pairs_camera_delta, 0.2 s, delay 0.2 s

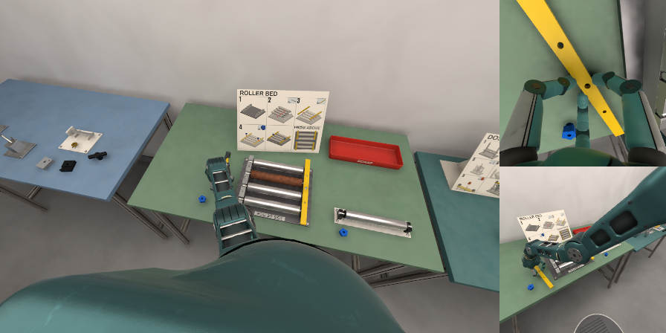R -129 81 966, 9 56 82, 48 70 -53, 25, tips 0 -19 151, 21 12 153, -16 9 150. Base. Camera 861, 0 -56 -83

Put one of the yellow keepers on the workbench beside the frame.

position x=+0 y=-3 z=-4 rotation rx=+0.0 ry=+0.3 rz=+0.4 grip=+41 thumb thumb_x=+0 thumb_y=-24 thumb_z=+1 index index_x=+15 index_y=+9 index_z=+0 middle middle_x=-21 middle_y=+12 middle_z=+2 | base forward=+0 left=+0 turn_left=+0.0
